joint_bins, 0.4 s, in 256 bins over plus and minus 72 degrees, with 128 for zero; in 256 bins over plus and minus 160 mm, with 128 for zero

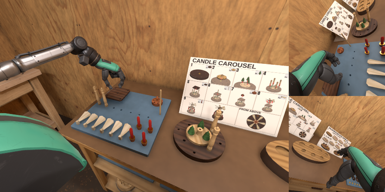R joints 110 113 -75 130 -92 67 -161, 382 -415 332, 25 0 -97, 97 0 25, 96, tips 15 -12 123, 21 106 124, 4 106 125, -13 107 122, -28 104 102. L joints 56 94 -50 89 118 -63 -45, 451 497 190, 2 0 -100, -82 57 -1, 29, tips 15 -25 124, 24 -69 125, 7 -69 126, -10 -40 66, -21 -39 59. Torso joints 288. Base. Head 36 32. Camera 108 53 509, 64 50 -58, 59 -80 -5

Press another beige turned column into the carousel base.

128 128 128 128 128 128 128 255 128 128 128 128 128 128 128 128 128 128 128 128 128 128 128 129 118 131 93 129 114 106 76 128 128 128 128 128 128 128 128 128 128 128 128 128 128 128 128 128 128 128 128 128
